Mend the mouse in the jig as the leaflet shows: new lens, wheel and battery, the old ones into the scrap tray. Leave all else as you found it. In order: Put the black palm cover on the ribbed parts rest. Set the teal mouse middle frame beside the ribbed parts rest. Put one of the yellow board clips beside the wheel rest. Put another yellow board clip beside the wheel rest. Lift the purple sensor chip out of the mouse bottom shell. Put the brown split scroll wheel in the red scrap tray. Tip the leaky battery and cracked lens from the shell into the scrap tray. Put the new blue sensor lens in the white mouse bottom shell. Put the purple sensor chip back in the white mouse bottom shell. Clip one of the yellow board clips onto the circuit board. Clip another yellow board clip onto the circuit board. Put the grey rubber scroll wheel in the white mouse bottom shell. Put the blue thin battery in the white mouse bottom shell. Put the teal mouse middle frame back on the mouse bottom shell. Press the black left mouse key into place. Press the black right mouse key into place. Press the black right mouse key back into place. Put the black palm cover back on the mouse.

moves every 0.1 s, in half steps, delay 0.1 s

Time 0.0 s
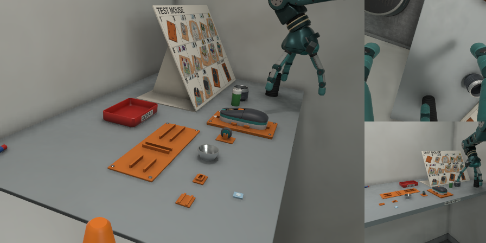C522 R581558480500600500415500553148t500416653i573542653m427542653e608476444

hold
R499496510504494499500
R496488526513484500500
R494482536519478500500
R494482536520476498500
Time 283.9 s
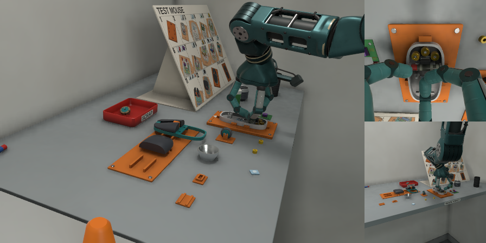C522 R544573443494600504421498439012t500470637i507504637m495503637e585508389

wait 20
Rt500499500i501500498m498501498
Rt500498500i513507500m486508500
Rt500497500i520512500m479512501
Ri519511501m480512502
hold
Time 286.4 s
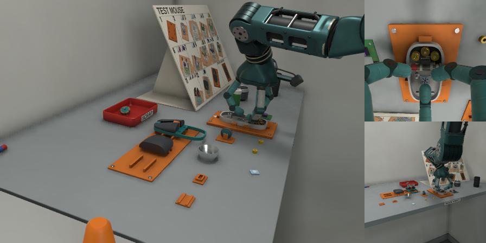C522 R544573443494600504421498439035t500468637i520512637m481511637e585508389

hold
hold
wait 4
R500502500
R501504498
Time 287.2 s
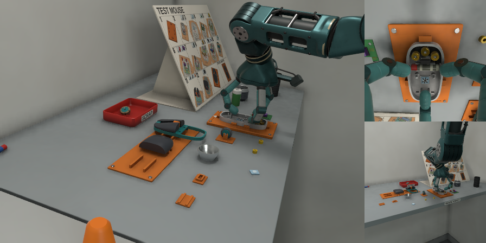C522 R544573443494600504421498439049t500467637i528516637m472516638e585508389

R501504498
R500504500
R500504500
R500504500
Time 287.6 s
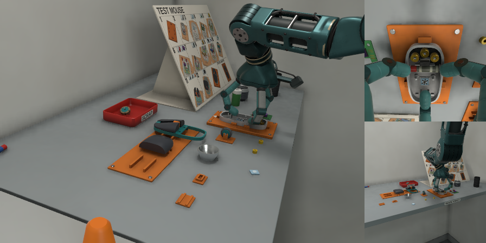C522 R544573443494600504421498439049t500467637i528516637m472516638e585508389

hold
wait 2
Rt500505502i497498502m503498502
hold
Rt500505502
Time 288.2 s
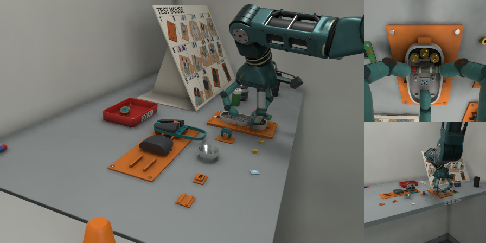C522 R544574443494600504421498439047t500468637i528516637m472516638e584508389

R500504500t500506501m503498501
Rt500506500m503498501
Rt500508499
Rt500508497m503498501
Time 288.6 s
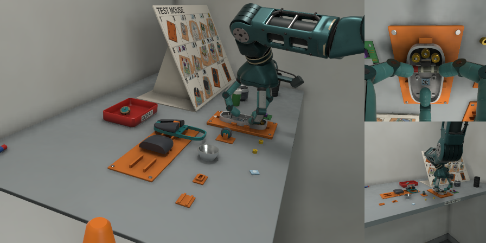C522 R545573443495600504421498439042t500472640i527516639m476514640e584508389

Rt500507498i498499499m503498501
Rt500505498
Rt500504498m503498501
Rt500502499m503498501
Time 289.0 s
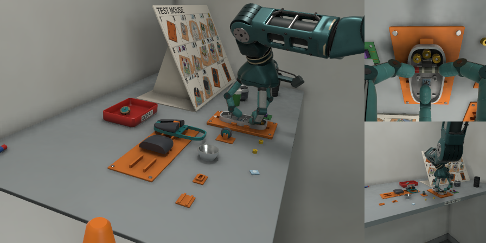C522 R545573444495600504421498439038t500473640i528516638m479512641e585508389

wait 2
R496504499
hold
R496502499
R496500499
